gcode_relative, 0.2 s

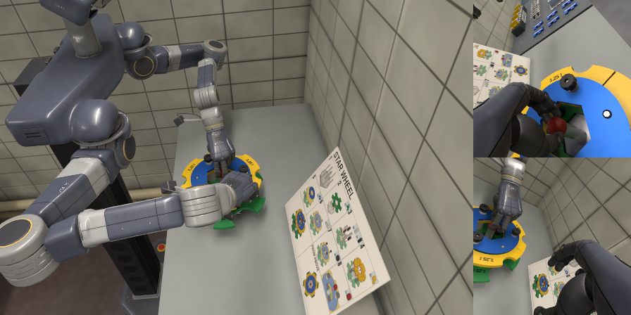R 373 -299 314, 10 19 -98, 46 86 21, 63, tips 15 8 124, 23 86 125, 7 85 125, -10 40 66, -21 39 60. L 315 -38 166, 1 1 -100, -25 97 0, 18, tips 15 -32 124, 26 -65 125, 5 -66 125, -9 -41 57, -21 -39 52. Base. Camera 396 -831 974, -2 72 -69, 100 -4 -7

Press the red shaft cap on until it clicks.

T1 G91 G1 X0.0 Y0.0 Z0.0 A0.0 B0.0 C0.0 S62.3
T2 G91 G1 X0.0 Y0.0 Z0.7 A0.0 B0.0 C0.0 S4.5
T2 M100 (thumb) -3.9 26.1 14.0
T2 M100 (index) 2.9 -14.3 6.3
T2 M100 (middle) 0.4 -12.6 6.6
T2 M100 (ring) -0.9 -0.7 -1.4
T2 M100 (little) -0.5 -1.0 -1.3
